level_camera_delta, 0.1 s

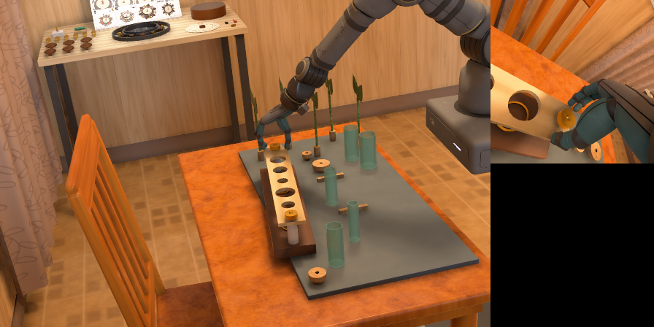R -5 732 1615, 0 100 0, -96 0 28, 47, tips 13 9 104, 17 70 106, 3 69 105. Base. Camera 845, -5 43 90, 99 11 0

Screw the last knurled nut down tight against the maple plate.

R499498500500469500501t500500500i500500500m500500500 B500500500
